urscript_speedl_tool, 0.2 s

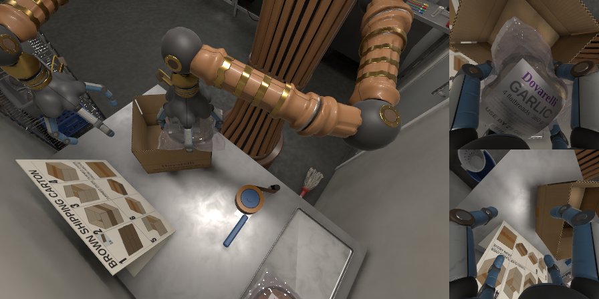R -379 584 377, 20 98 3, 80 -15 -59, 149, tips 0 -84 179, 84 0 179, 0 84 179, -85 0 179. L -56 554 345, 1 100 0, -3 0 100, 118, tips 0 75 179, 66 -1 179, 0 -63 179, -71 -1 180. Base. Camera 1700, 8 89 44, 100 -9 0

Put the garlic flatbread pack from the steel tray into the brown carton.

speedl(in_tool([0.000, 0.000, 0.000, 0.00, 0.00, 0.00]), a=5) # right
rq_move(60) # right
set_thumb([0.000, 0.000, 0.000]) # right
set_index([0.000, 0.000, 0.000]) # right
set_middle([0.000, 0.000, 0.000]) # right
set_ring([0.000, 0.000, 0.000]) # right
speedl(in_tool([0.157, 0.140, 0.010, 0.01, -0.01, -0.25]), a=5) # left
rq_move(120) # left
set_thumb([0.000, 0.000, 0.000]) # left
set_index([0.000, 0.000, 0.000]) # left
set_middle([0.000, 0.000, 0.000]) # left
set_ring([0.000, 0.000, 0.000]) # left
set_base([0.000, 0.000, 0.00])
